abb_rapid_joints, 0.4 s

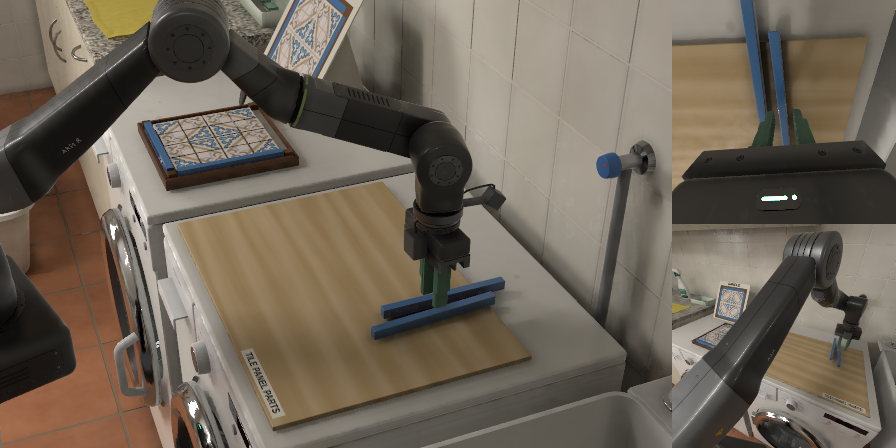R joints 30 64 46 0 70 -18, 622 -404 64, 0 0 -100, -21 -98 0, 26. Torso joints 490. Base. Camera -176 -1273 928, 49 69 -54, 81 -59 -1
MoveAbsJ [30.3,63.7,45.8,-0.1,70.3,-18.2], vmax, fine, tool0;
g_MoveTo 25.9;
Set_torso [490.0];
Set_base [0.0,0.0,0.0];

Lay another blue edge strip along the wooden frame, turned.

MoveAbsJ [30.1,64.9,47.2,-0.1,67.8,-18.5], vmax, fine, tool0;
